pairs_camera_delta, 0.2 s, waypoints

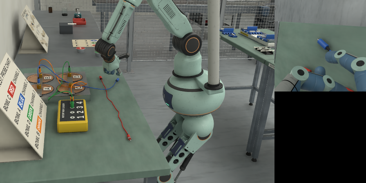R -119 -109 1799, 13 39 91, -20 91 -36, 26, tips 0 28 103, 15 9 147, -15 8 146. Base. Camera 689, 5 -92 -39

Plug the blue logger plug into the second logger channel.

position x=-2 y=+16 z=+39 rotation rx=-0.2 ry=+0.1 rz=+0.2 grip=+1 thumb thumb_x=+0 thumb_y=+0 thumb_z=+0 index index_x=+0 index_y=+0 index_z=+0 middle middle_x=+0 middle_y=+0 middle_z=+0 | base forward=+0 left=+0 turn_left=+0.0
